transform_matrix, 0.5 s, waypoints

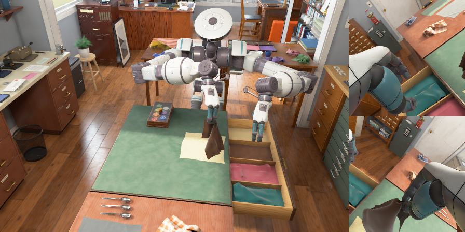R 840 32 1086, 7 0 -100, 99 12 7, 0, tips 21 52 152, 28 70 154, 7 66 153. L 844 258 1021, 7 0 -100, -99 10 -7, 50, tips 21 -23 153, 30 -93 155, 6 -93 155. Base. Camera 1984 13 1849, -83 -12 -55, -14 99 0
right matrix: -0.116 0.991 0.073 0.840 0.993 0.116 -0.003 0.032 -0.011 0.072 -0.997 1.086; gripper: 0.000; thumb: 0.021 0.052 0.152; index: 0.028 0.070 0.154; middle: 0.007 0.066 0.153
left matrix: -0.098 -0.993 0.072 0.844 -0.995 0.098 0.000 0.258 -0.007 -0.072 -0.997 1.021; gripper: 0.050; thumb: 0.021 -0.023 0.153; index: 0.030 -0.093 0.155; middle: 0.006 -0.093 0.155
base: 0.000 0.000 0.000

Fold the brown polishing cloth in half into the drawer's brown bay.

right matrix: -0.117 0.991 0.057 0.887 0.993 0.117 -0.001 -0.027 -0.008 0.057 -0.998 1.089; thumb: 0.026 0.084 0.136; index: 0.029 0.046 0.143; middle: 0.007 0.057 0.148
left matrix: -0.098 -0.993 0.061 0.889 -0.995 0.098 0.000 0.202 -0.006 -0.061 -0.998 1.016; gripper: 0.049
